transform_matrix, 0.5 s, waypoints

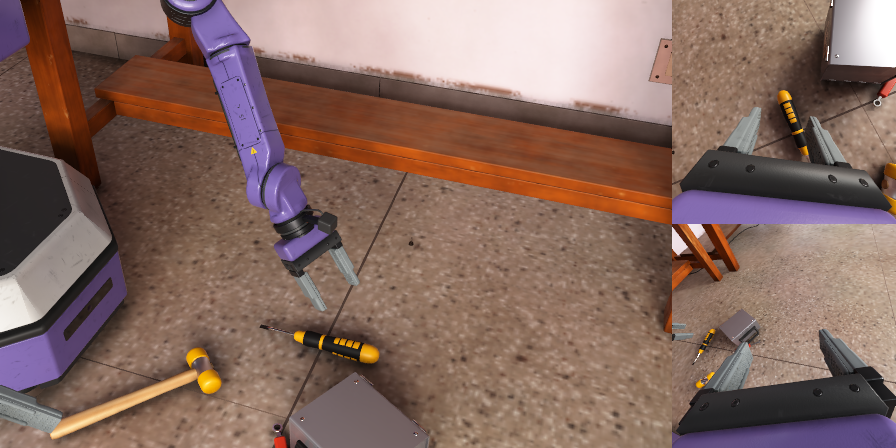R 529 -422 397, 77 29 -57, 34 -94 -1, 94. L 634 159 138, 55 -12 -83, -51 -83 -21, 63. Camera 938 -728 1029, -25 74 -62, 94 33 1
right matrix: 0.538 0.340 0.771 0.529 0.184 -0.941 0.286 -0.422 0.822 -0.012 -0.569 0.397; gripper: 0.094
left matrix: 0.664 -0.509 0.548 0.634 -0.539 -0.834 -0.121 0.159 0.518 -0.215 -0.828 0.138; gripper: 0.063

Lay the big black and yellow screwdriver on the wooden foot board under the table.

right matrix: 0.538 0.340 0.771 0.529 0.184 -0.941 0.286 -0.422 0.823 -0.012 -0.569 0.397
left matrix: 0.828 -0.026 0.559 0.627 -0.020 -1.000 -0.016 0.147 0.560 0.002 -0.829 0.123
